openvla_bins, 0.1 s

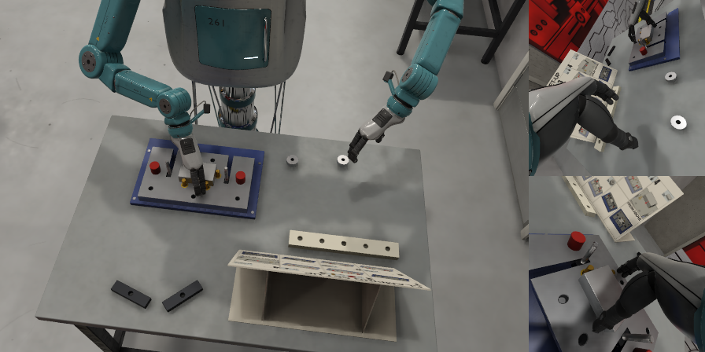R -194 -5 1323, -3 54 84, 31 81 -50, 96, tips 15 -12 123, 21 106 124, 4 106 125. L 272 -77 1249, -3 55 84, 79 -50 35, 83, tips 15 2 125, 21 -95 126, 4 -96 125. Base. Camera 1180, 4 -54 -84

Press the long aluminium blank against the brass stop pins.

128 129 128 128 128 128 255 128 128 128 128 128 128 128 128 128 128 128 128 128 128 128 219 128 128 128 128 128 128 128 128 128 128 128 128
